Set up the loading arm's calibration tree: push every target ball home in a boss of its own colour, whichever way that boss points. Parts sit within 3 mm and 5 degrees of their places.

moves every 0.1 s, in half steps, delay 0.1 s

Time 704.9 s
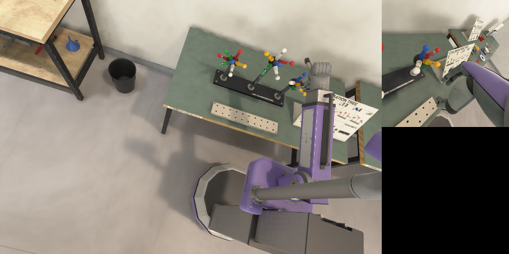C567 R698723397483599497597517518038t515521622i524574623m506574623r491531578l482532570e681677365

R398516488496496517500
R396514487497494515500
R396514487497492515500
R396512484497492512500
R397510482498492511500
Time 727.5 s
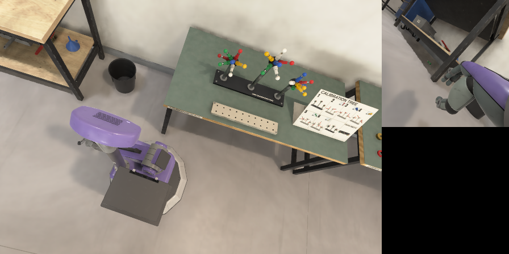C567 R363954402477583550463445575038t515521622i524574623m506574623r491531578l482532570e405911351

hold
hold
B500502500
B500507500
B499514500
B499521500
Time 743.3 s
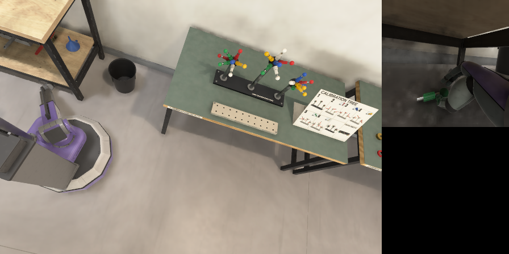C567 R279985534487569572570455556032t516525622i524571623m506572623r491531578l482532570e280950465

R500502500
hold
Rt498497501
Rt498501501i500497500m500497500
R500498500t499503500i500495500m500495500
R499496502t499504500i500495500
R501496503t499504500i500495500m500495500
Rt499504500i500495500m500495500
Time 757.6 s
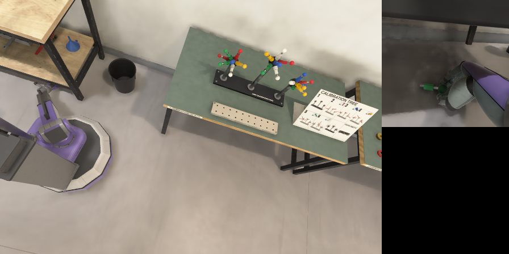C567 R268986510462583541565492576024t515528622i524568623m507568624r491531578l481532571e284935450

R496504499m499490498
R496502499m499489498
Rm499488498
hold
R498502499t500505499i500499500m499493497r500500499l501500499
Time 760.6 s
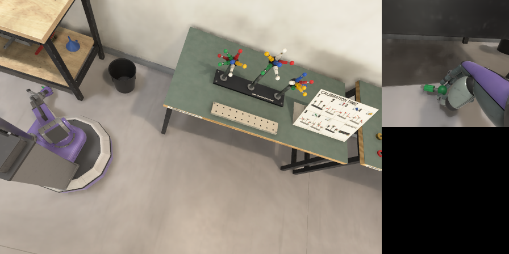C567 R262980488461583541565493576020t515529622i524565623m506563625r491530571l483531563e279928430

R490486460
R490486460
R492486461
R492488468
R495490475
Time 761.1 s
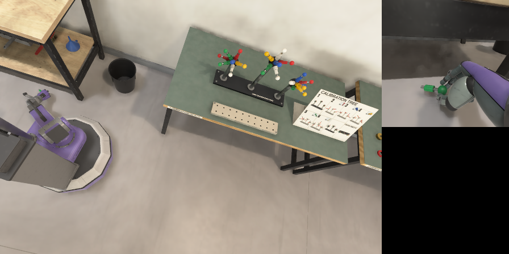C567 R259977478461583541565493576020t515529622i524565623m506563625r491530571l483531563e278925421

R497494486
hold
R498498499
hold
R500498500
hold
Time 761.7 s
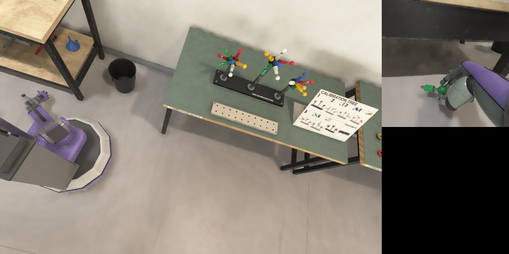C567 R258976474461583541565493576020t515529622i524565623m506563625r491530571l483531563e278924418

B500496500
B499492500
B498487500
B498483500
B498479500
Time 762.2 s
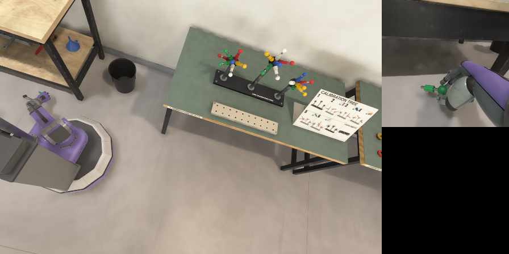C567 R262976472461583541565493576020t515529622i524565623m506563625r491530571l483531563e281924416

B498475500
B497471500
B497467500
B496462500
B496459500
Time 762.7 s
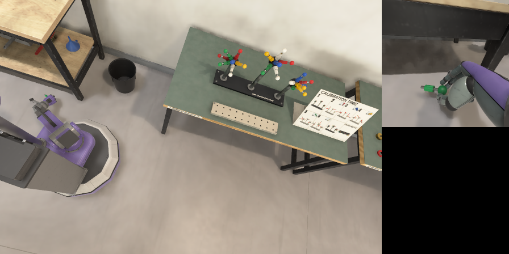C567 R276976466461583541565493576020t515529622i524565623m506563625r491530571l483531563e294924411

B496456500
B495452500
B495448500
B494445500
B494443500
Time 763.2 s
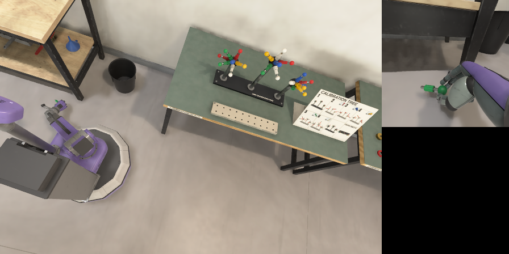C567 R300976455461583541565493576020t515529622i524565623m506563625r491530571l483531563e317924400

B494441500
B494438500
B493434500
B493432500
B493431500
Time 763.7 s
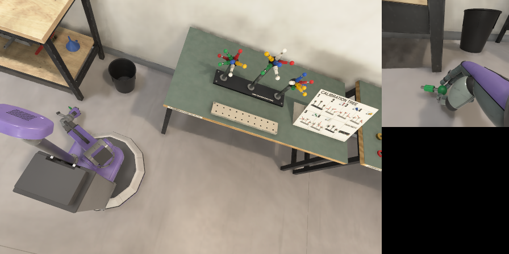C567 R331976441461583541565493576020t515529622i524565623m506563625r491530571l483531563e347924386

B493430500
B493428500
B493427500
B493427500
B492425499
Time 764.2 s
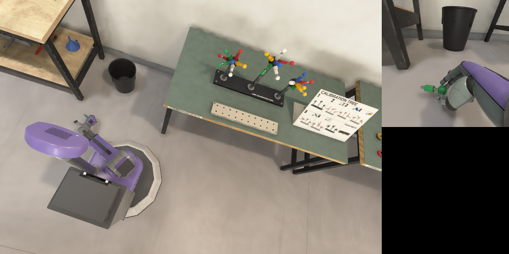C567 R367976425461583541565493576020t515529622i524565623m506563625r491530571l483531563e383924370

B492424499
B493425500
B493425500
B492425500
B492426500
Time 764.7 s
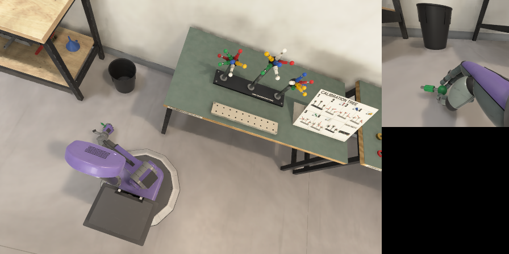C567 R405976408461583541565493576020t515529622i524565623m506563625r491530571l483531563e420924353

B493426500
B493428500
B493430500
B493432500
B493432500
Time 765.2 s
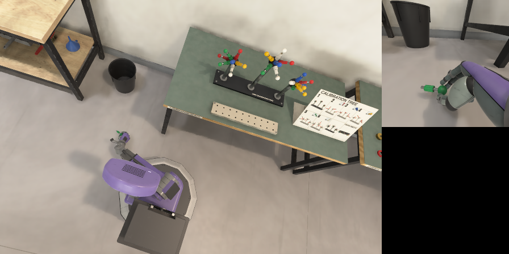C567 R440976391461583541565493576020t515529622i524565623m506563625r491530571l483531563e456924336

B494434500
B494437500
B494440500
B494442500
B495445500
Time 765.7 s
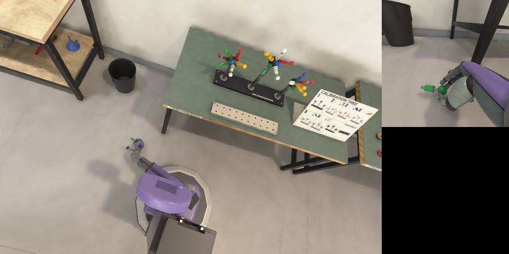C567 R472976377461583541565493576020t515529622i524565623m506563625r491530571l483531563e488924321

B495449500
B495452500
B495456500
B496459500
B496462500
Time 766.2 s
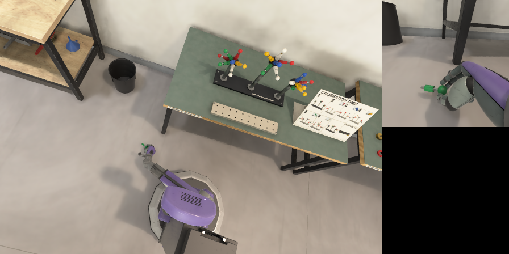C567 R496976365461583541565493576020t515529622i524565623m506563625r491530571l483531563e513924310

B497466500
B497471500
B497475500
B498479500
B498483500
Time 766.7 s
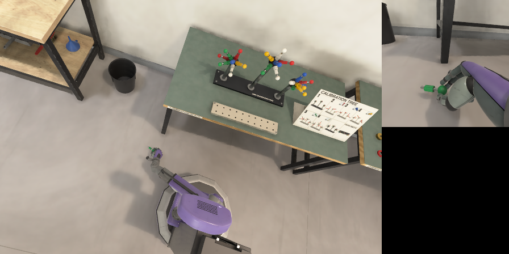C567 R511976359461583541565493576020t515529622i524565623m506563625r491530571l483531563e529924303

B499487500
B499491500
hold
hold
hold
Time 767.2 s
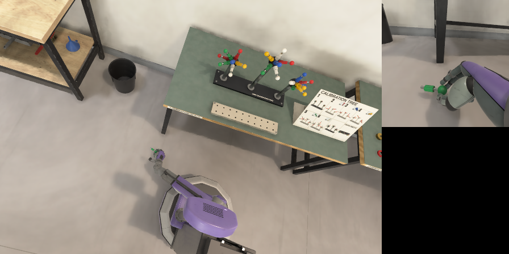C567 R516976356461583541565493576020t515529622i524565623m506563625r491530571l483531563e535924300

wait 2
R500494500
R500488500e500490500
R500480500e500482500
R500474500e498476499
R500468500e499470502
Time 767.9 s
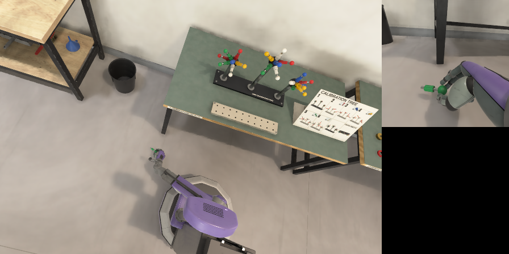C567 R516974357461583541565493576020t515529622i524565623m506563625r491530571l483531563e535921300

R500462500e500464500
R500456500e500458500
R500448500e500452500
R500450500e501454498
R500452500e500454500
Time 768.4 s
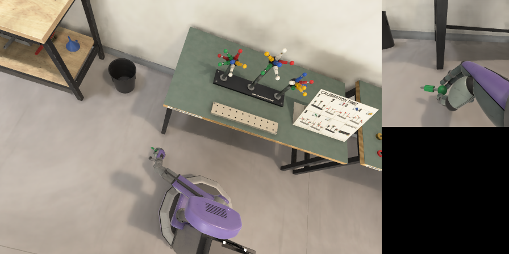C567 R516964357461583541565493576020t515529622i524565623m506563625r491530571l483531563e535911300

R500450500e500452500
R500450500e500452500
R500452500e500454500
R500452500e500454500
R501452498e500452500
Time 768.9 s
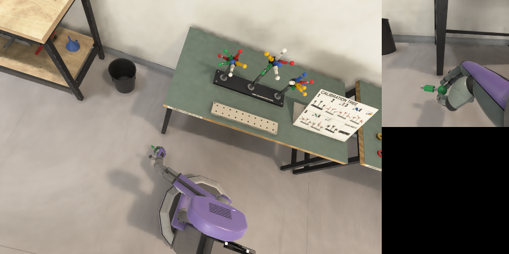C567 R516951357461583541565493576020t515529622i524565623m506563625r491530571l483531563e535899300

R503452499e500452500
R502450501e500452500
R500448500e500452500
R500458500e500460500
R500460500e500462500
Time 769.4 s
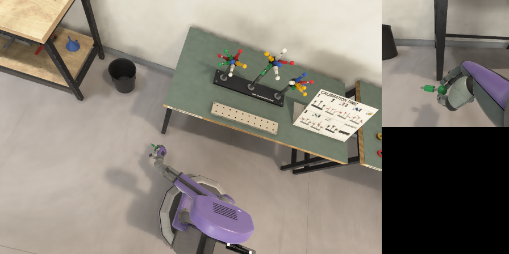C567 R516938356461583541565493576020t515529622i524565623m506563625r491530571l483531563e535886300

R500454500e499456502
R500456500e500458500
R500458500e500460500
R500454500e500456500
R501452498e500454500
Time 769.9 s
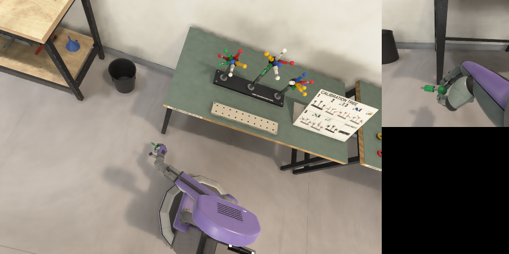C567 R516928357461583541565493576020t515529622i524565623m506563625r491530571l483531563e535876300

R500456500e499460497
R500456500e500458500
R502452501e500454500
R503450499e500452500
R500458500e500460500
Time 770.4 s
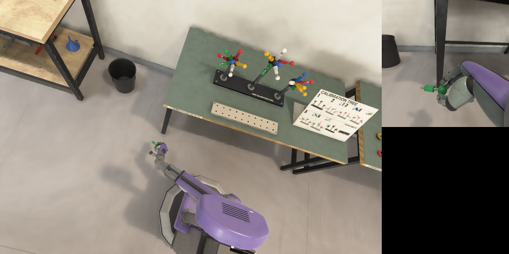C567 R516916357461583541565493576020t515529622i524565623m506563625r491530571l483531563e535864300

R500458500e498460499
R500454500e500456500
R501452498e500454500
R500454500e500456500
R500454500e500456500
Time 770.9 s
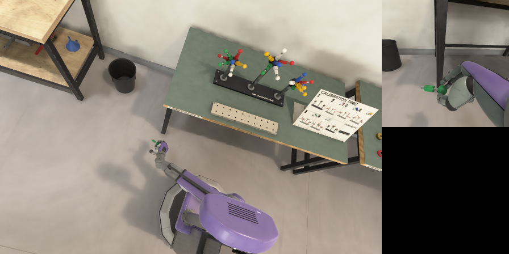C567 R516905356461583541565493576020t515529622i524565623m506563625r491530571l483531563e535852300

R502452501e500456500
R503458499e501460498
R500458500e500460500
R500454500e497456501
R500458500e500460500
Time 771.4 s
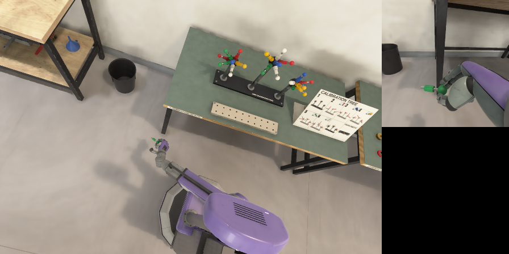C567 R516893357461583541565493576020t515529622i524565623m506563625r491530571l483531563e535841300

R501458498e500460500
R500458500e500460500
R500456500e500458500
R502460501e499460502
R503464499e499464502
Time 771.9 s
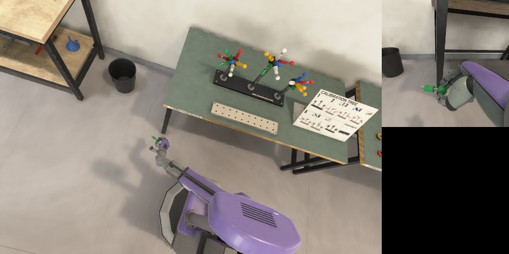C567 R516883357461583541565493576020t515529622i524565623m506563625r491530571l483531563e535830300

R501472498e499472502
R500478500e498480499
R500484500
hold
hold
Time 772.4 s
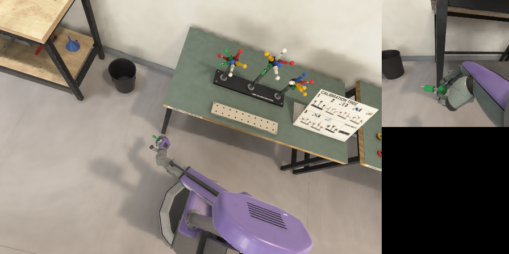C567 R516876357461583541565493576020t515529622i524565623m506563625r491530571l483531563e535824300

hold
hold
R502486501499500502500
R502470504498502503500
R504452508497504505500
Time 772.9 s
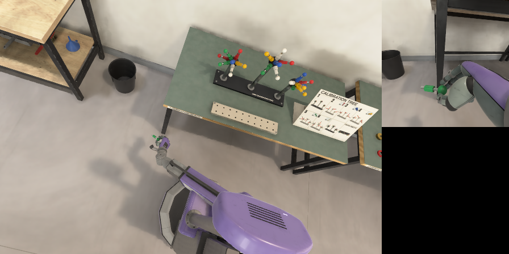C567 R516875357461583540565494576020t515529622i524565623m506563625r491530571l483531563e535823300

R504436512494504506500
R505418515492504509500
R503406517491506511500
R505398518491508511500
R507396519491508511500t499507498i499500500
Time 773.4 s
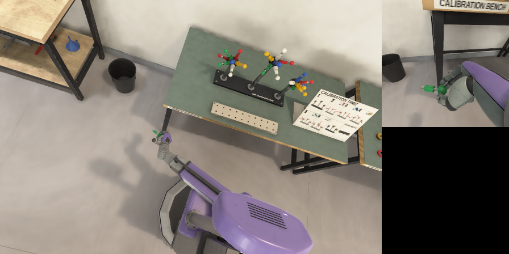C567 R516856360457582537569504573020t515529622i524565623m506563625r492530571l483531563e537806303

R507394519491506511500t499508498r500500498l501500500
R505396518491506511500i499499500r500500497
R504396519492508512500t500509498r500500496l501500499
R506394520492508512500m500493497l501500499
R506396520491506511500t500508497r500500496
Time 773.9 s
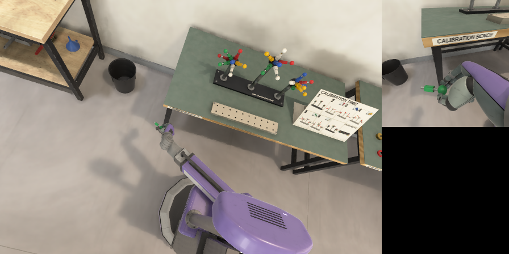C567 R517828365451581533573516567019t515530622i523565623m506563625r492530570l483531561e540781309

R507396519491506511500l500500499
R506396520491508511500
R506398520492508512500
R513398523492508512500
R523400520492508512500
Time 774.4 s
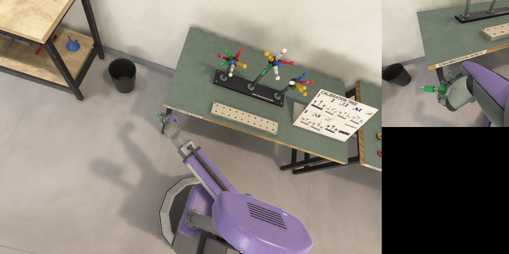C567 R519802370446579529574529560019t515530622i523565623m507563624r492530567l483531560e542757316

R533402522493510510500
R541408525493510510500
R553414528496510509500
R565422529499510509500
R575432528500512507500
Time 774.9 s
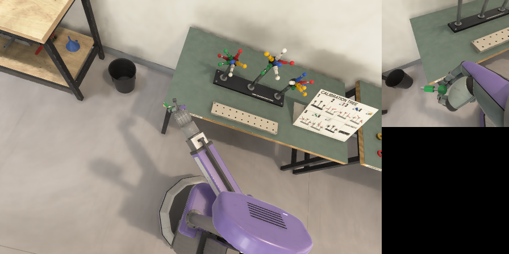C567 R529778376441576529576539552019t515530622i523565623m507563624r492530567l483531560e551736323

R581440530501512506500
R587452528502512504500
R592460527503512502500
R596470525503512502500
R598476526504512501500
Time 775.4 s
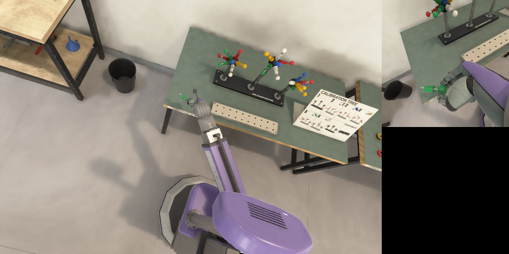C567 R551765384442573536579542544019t515530621i523565623m507563624r492530567l483531560e567725328

R601480526506512502500
R601482526506510502500t500506499l501500501
R601480526504512501500m499494498
R599480524506512499500t500505499r499500500l501500502
R599480524506512499500t500506498
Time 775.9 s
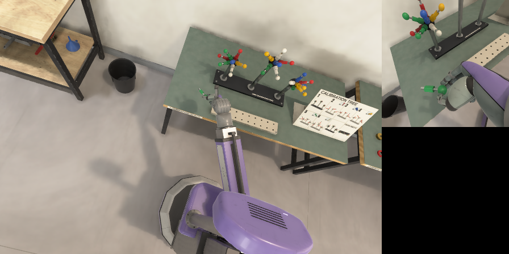C567 R577760391445570544583542538019t515530622i523565623m506563624r492530567l483531560e586722331

R599482524506512499500t500507498
R597482523506512502500
R599484520505512503500r500500499
R602484519505514503500t500506498
R602486517504514505500l501501502
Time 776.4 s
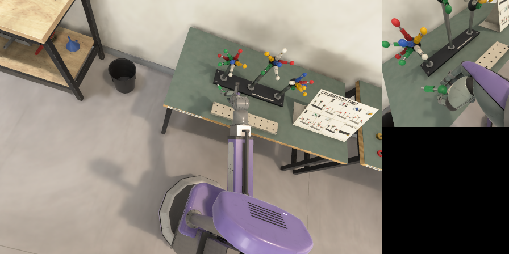C567 R603755398448568553586541531019t515530622i523565623m506563624r492530568l483530561e604720335

R600488511504514508500
R601492507506514509500
R600494504505516511500t500505499r500500499
R600496501504516512500t500506499
R600498494503516514500t500505499r500499500
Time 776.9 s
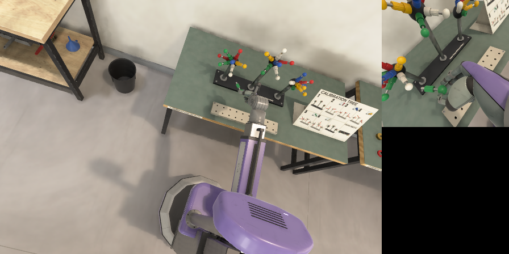C567 R629753401450561561585548522019t515530622i523565623m506563624r492530569l483531561e624719337

R599500491503516517500
R597502487504518519500
R598504486504518519500
R596506482504518519500
R594508481503518521500
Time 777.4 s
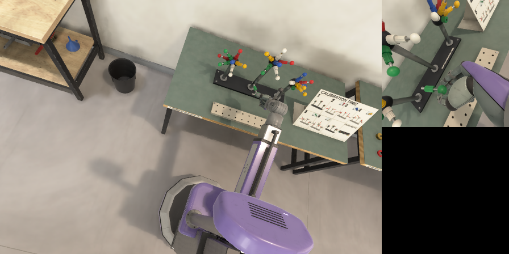C567 R654754399450551570579561512019t515529622i523565623m506563624r492529570l483531562e645720335

R594510478502518523500
R592512477502518523500
R593512475503518524500
R594512473503518524500
R591514474502518526500
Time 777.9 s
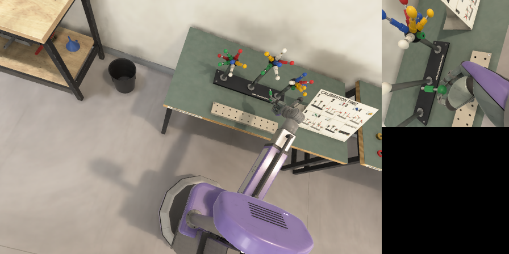C567 R679756393453538579565576502019t515529622i523565623m506563624r492529570l483531562e667724331

R590514473501518524500t500507498r500500499
R588510476502518523500t500508498i500498499m500494498r500500498
R585510480503516521500r500500497l501500500
R580510491503514521500l501500499
R573506502502514518500
